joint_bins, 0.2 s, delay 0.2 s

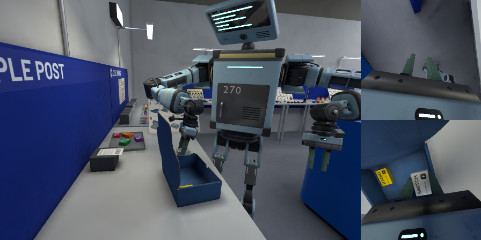R joints 76 42 -94 114 57 -89 128, 391 -210 120, 15 -19 -97, -80 -61 0, 39. L joints 81 75 -103 133 52 -66 67, 328 323 139, 27 0 -96, 0 -100 0, 30. Torso joints 519. Base. Camera 1091 87 460, -89 -39 -25, -41 91 3

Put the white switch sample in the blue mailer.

132 96 130 88 133 131 114 82 128 128 128 128 128 128 128 70 128 128 128 128
